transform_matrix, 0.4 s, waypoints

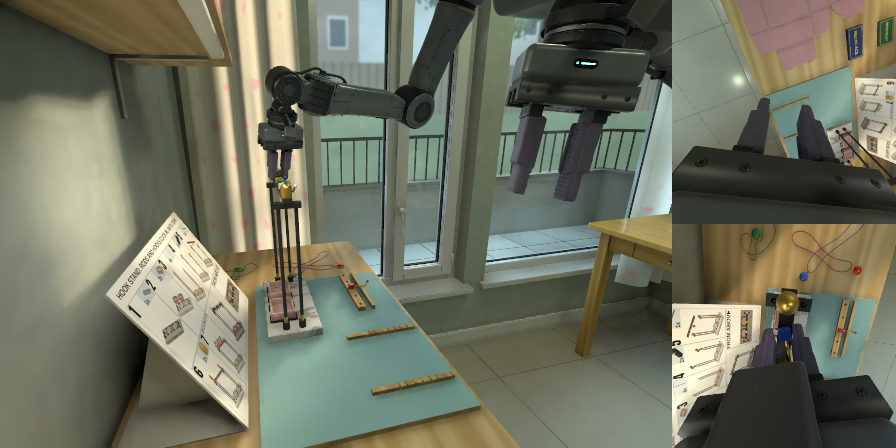R 496 -349 343, 7 -30 -95, -98 -17 -2, 21. L 342 245 404, 16 0 -99, 81 -57 13, 34. Base. Camera 654 490 472, -33 -90 -30, -94 35 -2
right matrix: 0.159 -0.985 0.070 0.496 -0.937 -0.173 -0.302 -0.349 0.310 -0.018 -0.951 0.343; gripper: 0.021
left matrix: 0.563 0.811 0.160 0.342 0.821 -0.571 0.003 0.245 0.093 0.130 -0.987 0.404; gripper: 0.034
base: 0.000 0.000 0.000

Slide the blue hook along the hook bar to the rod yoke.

right gripper: 0.000
left matrix: 0.563 0.811 0.157 0.342 0.821 -0.570 0.003 0.245 0.091 0.127 -0.988 0.404
